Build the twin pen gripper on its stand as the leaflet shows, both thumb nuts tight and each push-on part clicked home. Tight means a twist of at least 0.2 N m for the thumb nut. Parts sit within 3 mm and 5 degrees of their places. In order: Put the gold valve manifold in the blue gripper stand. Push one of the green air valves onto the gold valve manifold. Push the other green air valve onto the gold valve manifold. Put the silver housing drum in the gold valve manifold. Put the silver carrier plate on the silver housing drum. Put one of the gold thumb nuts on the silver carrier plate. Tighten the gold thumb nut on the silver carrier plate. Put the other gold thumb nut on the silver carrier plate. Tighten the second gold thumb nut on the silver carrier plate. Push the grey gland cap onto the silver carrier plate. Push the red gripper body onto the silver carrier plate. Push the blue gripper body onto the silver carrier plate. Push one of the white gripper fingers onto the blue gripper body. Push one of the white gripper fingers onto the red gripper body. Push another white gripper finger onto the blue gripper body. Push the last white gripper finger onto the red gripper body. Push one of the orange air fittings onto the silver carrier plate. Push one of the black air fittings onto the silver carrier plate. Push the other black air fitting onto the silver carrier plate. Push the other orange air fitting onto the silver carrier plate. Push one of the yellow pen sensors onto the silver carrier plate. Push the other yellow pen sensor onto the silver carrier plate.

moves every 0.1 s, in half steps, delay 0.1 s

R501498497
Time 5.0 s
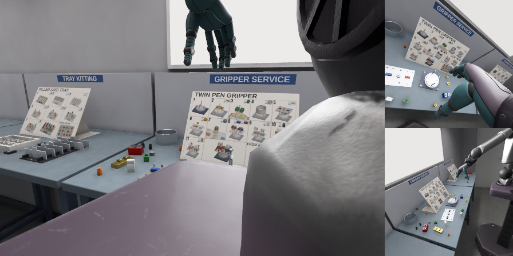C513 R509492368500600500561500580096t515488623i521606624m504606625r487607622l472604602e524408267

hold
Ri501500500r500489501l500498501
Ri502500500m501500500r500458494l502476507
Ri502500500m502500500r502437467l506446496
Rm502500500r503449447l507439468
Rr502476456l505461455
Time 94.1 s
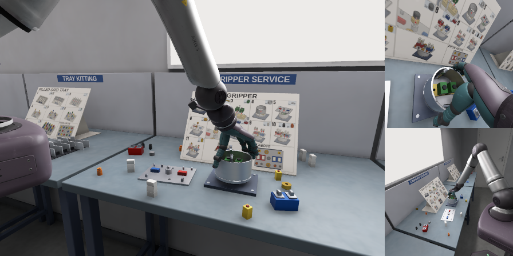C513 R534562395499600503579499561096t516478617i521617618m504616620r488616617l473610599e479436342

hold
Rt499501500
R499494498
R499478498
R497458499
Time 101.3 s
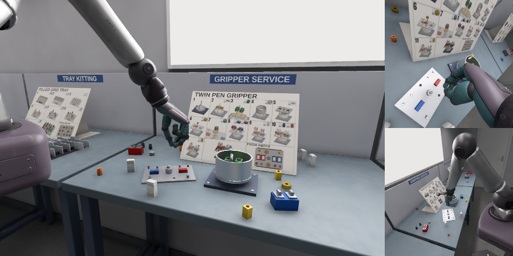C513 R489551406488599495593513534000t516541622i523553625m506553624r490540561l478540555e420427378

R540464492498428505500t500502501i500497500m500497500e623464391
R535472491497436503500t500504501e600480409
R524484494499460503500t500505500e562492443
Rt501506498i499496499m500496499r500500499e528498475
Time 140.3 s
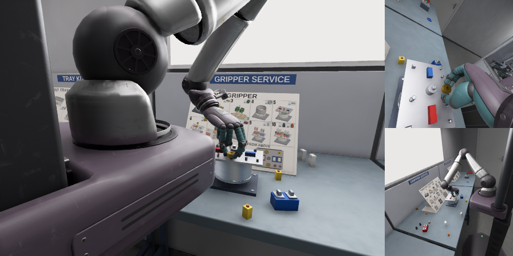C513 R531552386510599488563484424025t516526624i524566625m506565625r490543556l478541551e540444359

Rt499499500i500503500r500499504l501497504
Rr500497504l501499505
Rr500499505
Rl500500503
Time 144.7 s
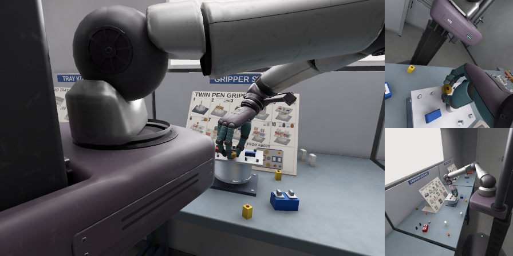C513 R531552386486599493411485457021t514527624i524563626m506564625r490540565l479539559e566481323

R499500494501634502500t503513496i499492497m500494497r500500497l501500497
R498498494501636502500t503514496i499491497m500493497r500500497l500500498
R498498496501636502500t504516495i498490497m499492497l500500498
R498498494502636499500t504518495i498489497m499491497r500500497l500500498
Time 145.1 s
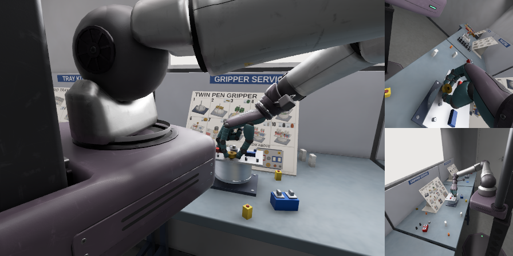C513 R531552385486599504407485533019t514529624i525562625m507564625r491540561l479539556e562478298

R498498494502632499500t504519494i497489496r500500497l500501498
R496498495502630499500i497488496l500501498
R495500498502626499500m500490496r499501498l500501498
R493500499503622501500
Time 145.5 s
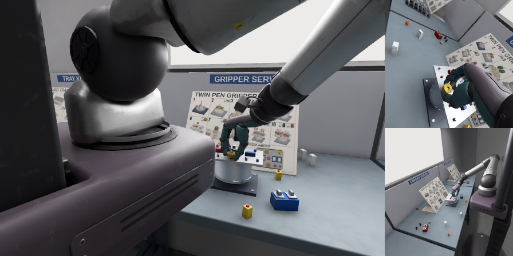C513 R531552385493599513457485589019t515530624i524563626m506564625r491540558l479540553e551464280

R494500501503618501500
R494498501502616499500m500491496r500501499l500501499
R498498501501616497500
R500498500498614496500
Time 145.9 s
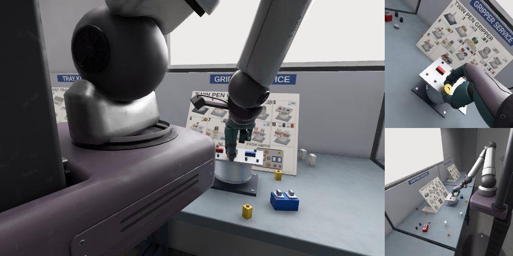C513 R530552386502599516524484596019t513529624i523561625m506564625r490541557l478541552e540435299

R500498500497612497500r500502499e469472676
R499498498497610497500
R499498498497610497500
R500500500497614497500e488526634
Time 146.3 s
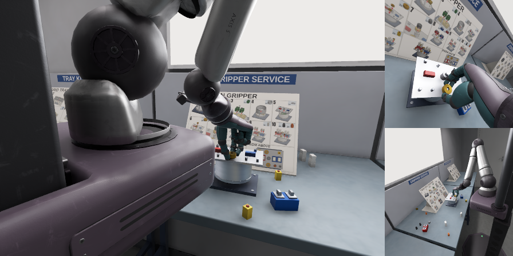C513 R531552386510599512573485567019t515528624i523561625m506563624r490543556l478542551e535427329

R500500500497622497500i499490496m500493497e484532624
R498500501497630499500
R498500501497634499500
R498500501497636499500
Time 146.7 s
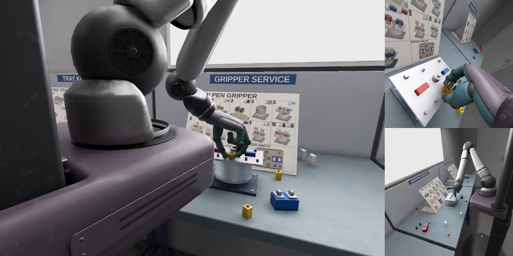C513 R531552386515599500599485495019t514528624i524561625m507563624r490543556l478542551e532432350

R500500500497636499500e522552551
R500500500498616501500t503512497i499495498m499496498
R499500498498574501500t500501500i500499500m500499500
Rt500497500i500501500m500501500
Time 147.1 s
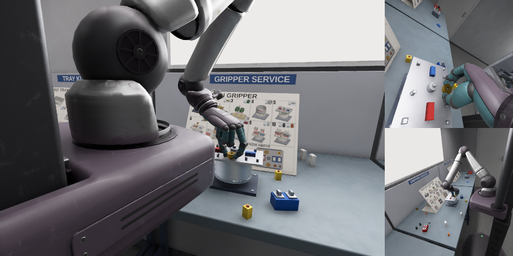C513 R531552386512599490573485434019t514529624i524562625m506564625r490543556l478542551e535440359

Rt500495500i500503500m500503500
R499500498500502500500t501494500i500507500m500505500r500499502l500499501
Ri499508500m500505500r500500504
Rt501495501i499506500r500499504l501498505
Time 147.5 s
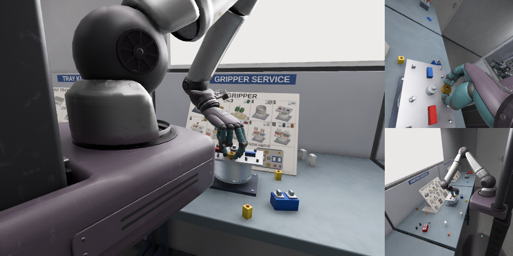C513 R531552386510599488563484424026t514525623i525565625m506567625r490543556l478541551e536441360

Rt502495501i499502500r500498506l500499504
R499500498500480500500r500498505l500499503
R498498496500438500500r500499505l500500502
R497498497500398500500t502496501r500500502
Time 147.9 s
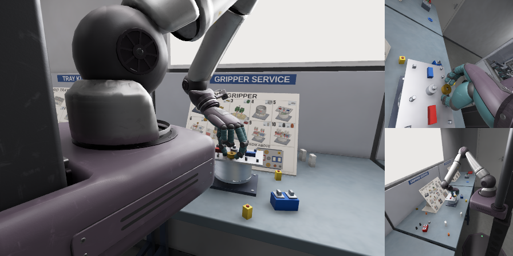C513 R531552386510599489567485427032t515523624i524571625m506570625r490540564l478540556e536441360

R496496495499374498500r500500502l501500502e477454462
R498496494501368497500t499497501
R499494494502366499500l500500502
R497494493500368500500t498500500e491450408
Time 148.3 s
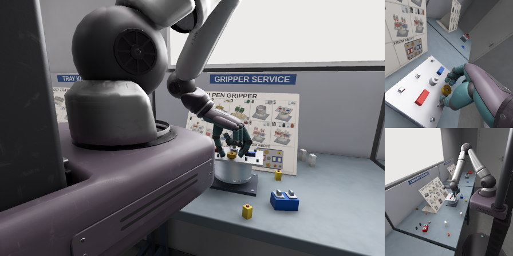C513 R531552386515599496596484479036t517520625i524571625m506570625r490540566l479539558e532434354

R497494493500376500500t499502500e498458394
R497496493500384500500t499504499e505468385
R497496493500390500500e505476374
R497494493500394500500e508488362
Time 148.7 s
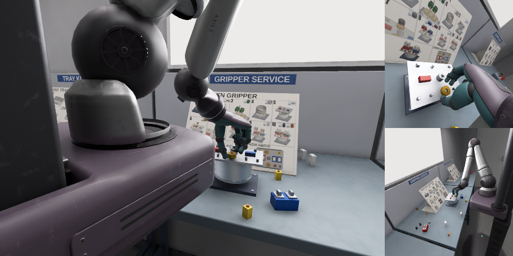C513 R532551386513599509582485556034t515522625i523571625m506570625r490540566l478540559e531426338

R495494493503394501500t500501500
R498496494503394501500
R499498494501392502500
R505500491500394500500
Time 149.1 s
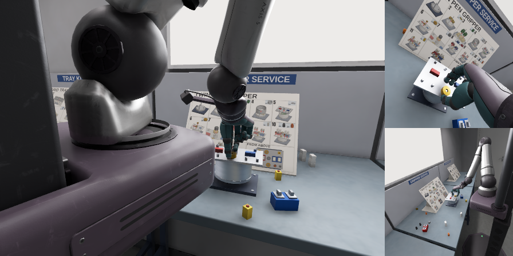C513 R530550386506599514541484590032t515523624i523570625m506570625r490540566l478540559e533426314

R509502492499396498500e576670302
R512500493501396497500e574692342
R510498498502388499500e574692408
R505498502503378501500e576672478
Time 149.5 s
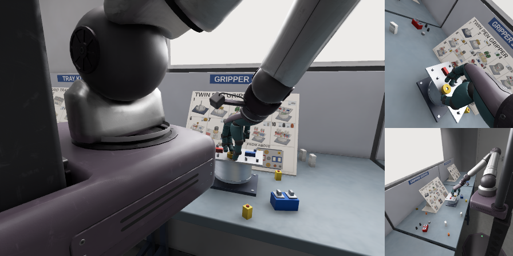C513 R531551385496599514473486595032t515523624i523570625m506570625r490540566l478540559e544449283

R502500506502370504500
R501502506502368504500
R501502506499366503500
R498504505501366502500
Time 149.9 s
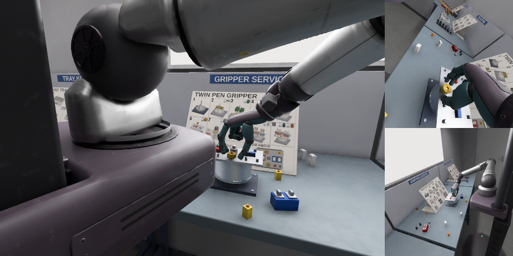C513 R532551385487599508415485551032t515523624i523570625m506570625r490540566l478540559e557474285

R496502506498364501500
R494502507498364501500t500505500i500495500m500496500e530526666
R494502507498364501500
R493502505498374501500i500495500m500496500e500498648
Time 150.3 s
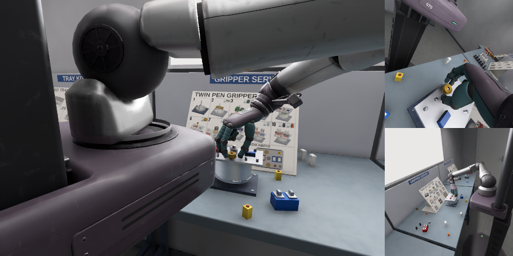C513 R532552385485599497404485475028t515526624i524568625m506568625r490540566l478540559e565481310

R495500504498414501500t500504500i500495500m500501500e493484605
R494500502498456501500t499499500i500495500
Ri500495500
R496500500500496500500t498504499i500498499m500498500
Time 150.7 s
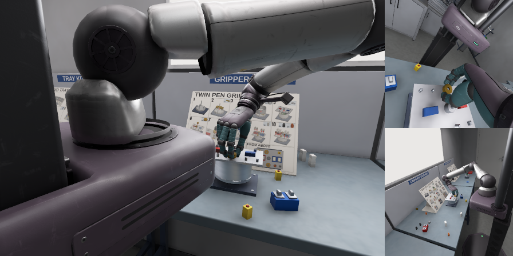C513 R532552385488599490426484434022t517528624i524563626m506568625r490540566l478540559e565480328

Rt499513496i499496498m500494498r500500497l501500498
R496500502500510500500t500521493i499493497m499490497
R497500499500548500500t500521493i498491497r500500497l501500497
R497500497500590500500r500500497e505502404
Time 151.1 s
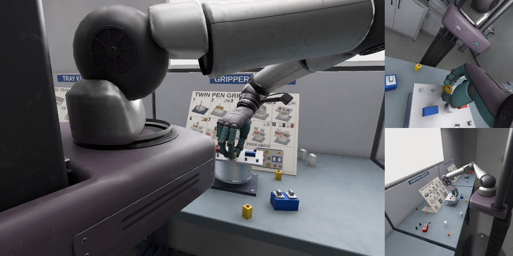C513 R532552386488599490425484436018t517531623i524562625m506566624r490540564l479540557e565480329

R496498495500622500500m500492497r500500497l500500498
R496498495501632502500t500518494r500500497l500500498
R497498497503634501500r500500497l500501498
R497500497503634501500e458472346
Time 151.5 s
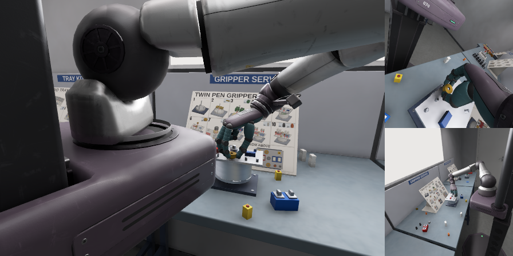C513 R531552385485599499401485497018t517531624i523562625m506566624r490540560l479540555e565479310

R497500499502634499500i499491497r500501497l500501498
R497500499502634499500
R498500501502634499500
R498500501502634499500m500491497r499501499l500501498
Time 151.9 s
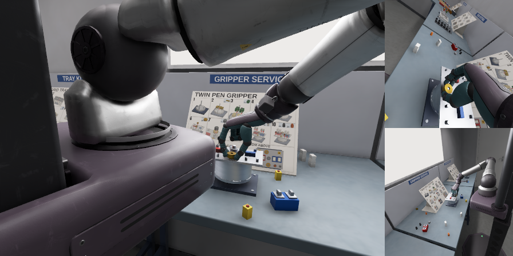C513 R531553385488599509422485561018t517531624i524562625m506566625r490541558l479541553e556471286

R496500502502630499500
R497500503502626499500
R497500503502622499500r500501499e439338657
R500498504504622498500
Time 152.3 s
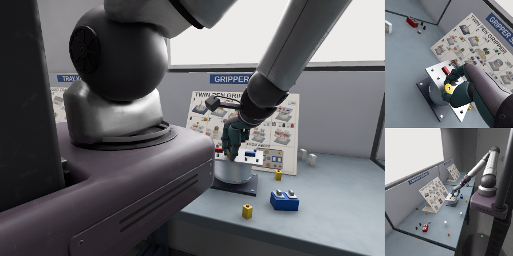C513 R530553385498599514496485599018t516531624i524561625m507566625r490542557l478542551e544446287

R503498503501620497500
R505500502498618496500t504519494r500501499e477460686
R505500502497616497500
R504500500497614497500
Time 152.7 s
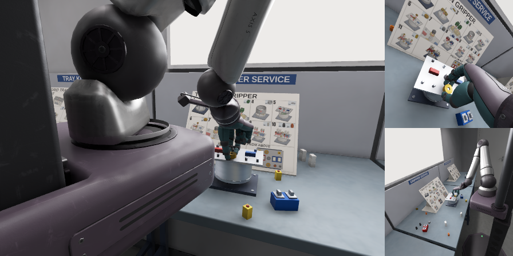C513 R530552386508599514561484578018t517530624i524561625m507565625r490543556l478542551e538429317

R504500500497616497500e498528647
R502500499497622499500
R500500500497628499500
R500502500497632499500e507554597
